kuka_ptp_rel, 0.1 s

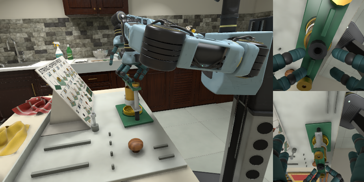R joints 114 22 -100 67 -55 93 23, 528 -71 241, -10 24 -97, -92 -38 0, 112, tips 18 -66 131, 19 66 131, -19 66 131, -19 -66 131. L joints 102 35 -85 103 -78 99 -64, 440 100 180, 0 0 -100, -69 -73 0, 37, tips 19 27 111, 19 -27 111, -19 -27 111, -19 27 111. Torso joints 657. Base. Camera 295 754 377, 19 -92 -34, -98 -18 -4

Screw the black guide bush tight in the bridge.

L: PTP_REL {A1 0.34, A2 -0.48, A3 -0.32, A4 -0.06, A5 0.25, A6 -0.23, A7 8.94}
